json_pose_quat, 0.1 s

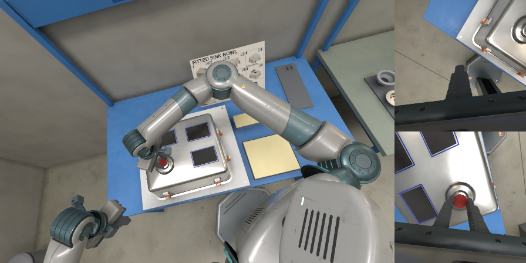R 519 181 232, 0 0 -100, -56 83 0, 32. L 400 401 308, 0 0 -100, 24 -97 0, 0. Base. Camera 199 104 1018, 38 -15 -91, -63 -77 -13
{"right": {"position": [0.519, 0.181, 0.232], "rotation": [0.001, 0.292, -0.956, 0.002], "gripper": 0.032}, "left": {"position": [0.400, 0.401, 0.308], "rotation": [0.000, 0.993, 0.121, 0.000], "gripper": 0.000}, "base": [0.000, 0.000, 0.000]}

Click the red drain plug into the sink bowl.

{"right": {"position": [0.522, 0.184, 0.223], "rotation": [-0.001, 0.290, -0.957, 0.000], "gripper": 0.023}}
